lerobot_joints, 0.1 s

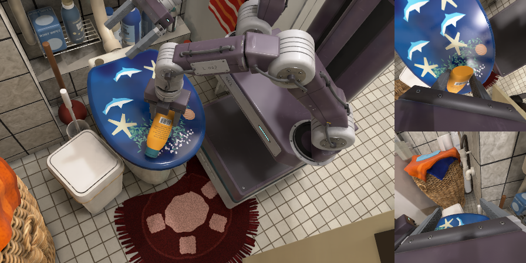R joints 38 -6 143 101 38 54, 443 -286 661, 86 9 -50, 7 -100 -6, 110. L joints -38 37 81 1 62 81, 404 -81 524, -1 0 -100, -70 72 0, 55. Torso joints 199. Camera 654 297 1361, -33 -32 -89, -86 49 15
{"right_j1.pos": 37.8, "right_j2.pos": -5.9, "right_j3.pos": 143.1, "right_j4.pos": 101.5, "right_j5.pos": 37.8, "right_j6.pos": 53.6, "right_grip.pos": 100, "left_j1.pos": -37.6, "left_j2.pos": 37.1, "left_j3.pos": 80.8, "left_j4.pos": 0.7, "left_j5.pos": 62.4, "left_j6.pos": 81.4, "left_grip.pos": 50, "t1.pos": 198.8}

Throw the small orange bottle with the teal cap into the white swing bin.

{"right_j1.pos": 37.8, "right_j2.pos": -5.8, "right_j3.pos": 143.1, "right_j4.pos": 101.5, "right_j5.pos": 37.8, "right_j6.pos": 53.6, "right_grip.pos": 100, "left_j1.pos": -32.0, "left_j2.pos": 39.1, "left_j3.pos": 75.3, "left_j4.pos": 8.7, "left_j5.pos": 66.9, "left_j6.pos": 78.6, "left_grip.pos": 42, "t1.pos": 198.8}
